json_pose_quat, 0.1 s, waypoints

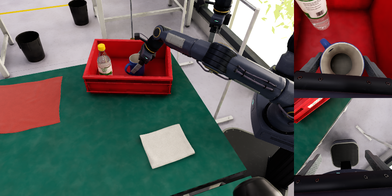R 446 -4 232, 0 0 -100, 0 -100 0, 110. L 772 148 63, 54 20 -82, 34 -94 -1, 99. Camera 323 910 791, 30 -60 -75, -89 -46 1
{"right": {"position": [0.446, -0.004, 0.232], "rotation": [0.001, 1.000, 0.000, -0.001], "gripper": 0.110}, "left": {"position": [0.772, 0.148, 0.063], "rotation": [0.055, -0.939, -0.165, -0.297], "gripper": 0.099}}

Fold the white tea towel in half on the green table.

{"right": {"position": [0.445, -0.004, 0.232], "rotation": [0.000, 1.000, 0.000, 0.000]}, "left": {"position": [0.762, 0.141, 0.087], "rotation": [0.056, -0.938, -0.165, -0.298], "gripper": 0.104}}
